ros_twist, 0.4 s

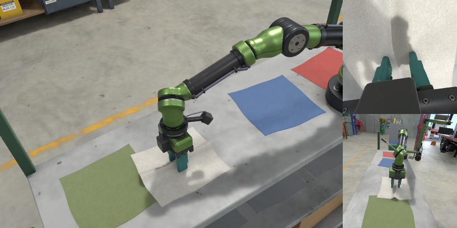R 593 -92 13, 0 0 -100, -1 -100 0, 33. Camera 851 430 724, -32 -66 -67, -86 51 -9

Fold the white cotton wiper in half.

twist: {linear: {x: 0.001, y: 0.015, z: 0.000}, angular: {x: 0.00, y: -0.01, z: -0.01}}
gripper: {position: 0.016}
